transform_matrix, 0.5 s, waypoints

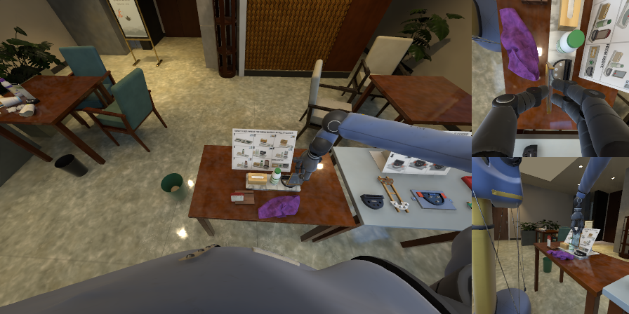R 598 -321 992, 5 0 -100, 100 3 5, 2, tips 0 -14 176, 15 11 178, -15 12 178. Base. Camera 129 -3 1741, 60 5 -80, 8 -100 -1
matrix: -0.032 0.998 0.051 0.598 0.999 0.032 -0.001 -0.321 -0.003 0.051 -0.999 0.992; gripper: 0.002; thumb: 0.000 -0.014 0.176; index: 0.015 0.011 0.178; middle: -0.015 0.012 0.178
base: 0.000 0.000 0.000

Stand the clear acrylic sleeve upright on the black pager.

matrix: -0.018 0.995 0.099 0.675 1.000 0.018 0.002 -0.318 0.000 0.099 -0.995 0.960; gripper: 0.000; thumb: 0.000 0.005 0.167; index: 0.015 -0.007 0.169; middle: -0.015 -0.005 0.170
